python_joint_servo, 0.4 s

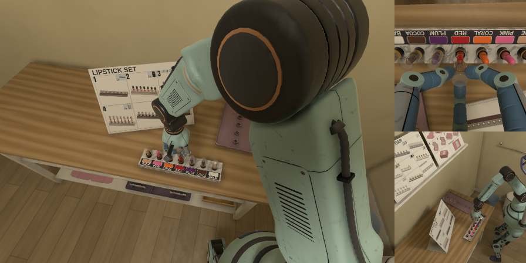R joints -35 29 112 -7 35 -5, 374 259 130, 1 -1 -100, 70 71 0, 16, tips 0 -16 146, 14 7 146, -14 7 146. Torso joints 305. Base. Head -3 56. Camera 41 207 746, 56 -3 -83, -5 -100 0
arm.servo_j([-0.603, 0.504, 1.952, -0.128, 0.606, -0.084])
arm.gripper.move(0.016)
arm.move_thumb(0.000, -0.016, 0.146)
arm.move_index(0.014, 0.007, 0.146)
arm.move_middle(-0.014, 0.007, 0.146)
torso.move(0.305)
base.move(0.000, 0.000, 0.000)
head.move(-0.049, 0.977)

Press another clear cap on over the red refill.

arm.servo_j([-0.601, 0.514, 1.953, -0.125, 0.592, -0.087])
arm.gripper.move(0.000)
arm.move_thumb(0.000, -0.007, 0.141)
arm.move_index(0.004, 0.001, 0.140)
arm.move_middle(-0.001, -0.001, 0.139)
